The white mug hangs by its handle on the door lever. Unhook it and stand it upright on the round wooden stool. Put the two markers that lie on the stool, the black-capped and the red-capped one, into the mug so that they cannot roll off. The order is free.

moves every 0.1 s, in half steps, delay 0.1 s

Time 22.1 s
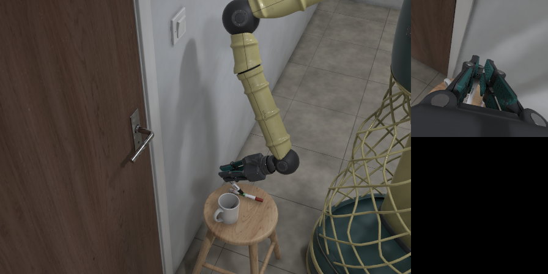C543 R517817546418551526521485597014e526689591

R478496516491526524500
R479498514493524522500
R479498514494522519500
R485498512495516515500
R491498505497508510500
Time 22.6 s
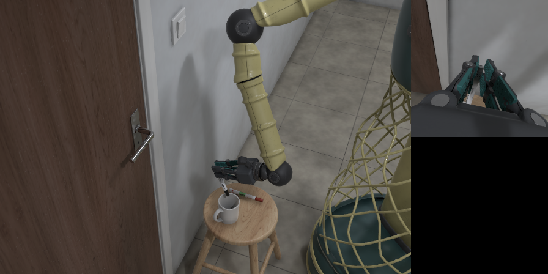C543 R511816550417536542544498590014e529695587

R496498501499504504500
hold
hold
hold
R505510496
R509524495
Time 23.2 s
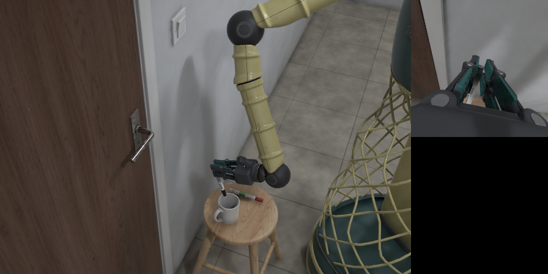C543 R510816551417534544547500588014e529696587

R516546492
R521562488
R525572487e537560479
R525572487e540560480
R521560488e534548482
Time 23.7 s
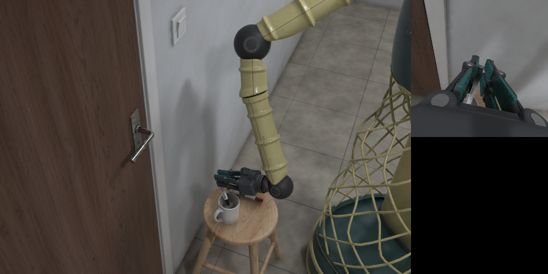C543 R514829549417534544547500588014e536708581

R516544490e527534486
R511528494
R506514498499500498520
hold
hold
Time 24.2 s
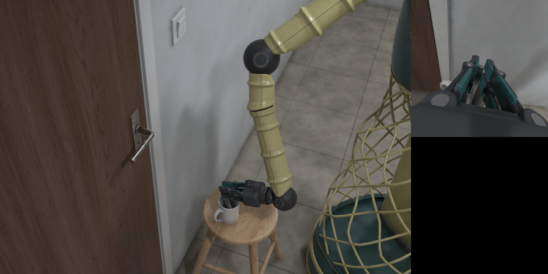C543 R518840547417534544547500588014e543717578

hold
hold
R507494495
R516488490
R530480483497498497500
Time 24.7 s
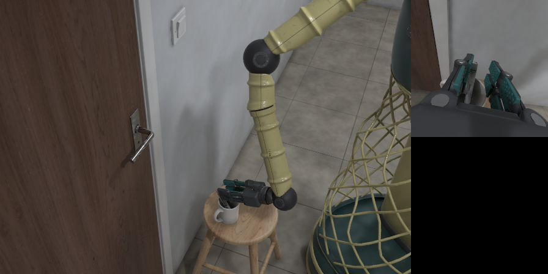C543 R518840546417534544547500588034e543716578

R540474482495498493500
R540474488494500487500
R532482500492500482500
R517496517490500476500
R505506532488498470516e469466564
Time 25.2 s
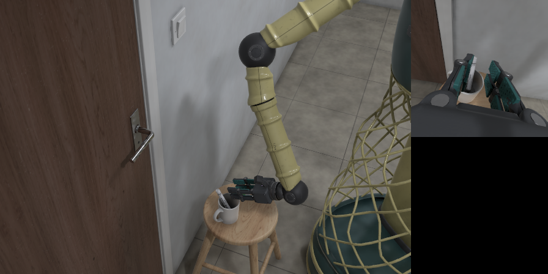C543 R528834543420544541546500589034e538710580

R497510539484498467500e468460579
R494514542484498465500e470458585
R492514543484498465500
R492514545484498465500
R492512543483498464500
